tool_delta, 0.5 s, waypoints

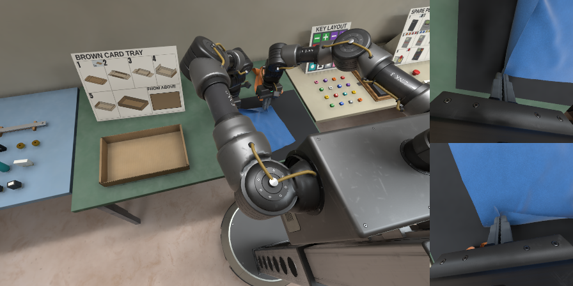R 288 786 648, 6 98 -20, -95 -1 -31, 2. L 108 789 609, 3 100 -9, 31 -10 -95, 2. Base. Camera 1606, 4 88 48, 100 -4 0

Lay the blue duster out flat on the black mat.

R488523506499502491500 L479482512495499491499 B500500500
